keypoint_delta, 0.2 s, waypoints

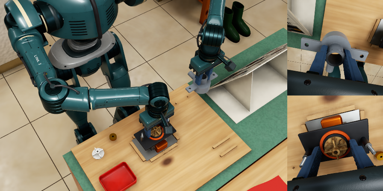R 46 1000 573, 0 100 0, -82 0 -57, 56. L 212 904 724, 0 100 0, -83 0 -56, 31. Base. Camera 1103, 0 81 58, 100 0 0

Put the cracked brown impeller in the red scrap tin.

R500500500482500487518500513 L500500501507499503492500493 B500500500
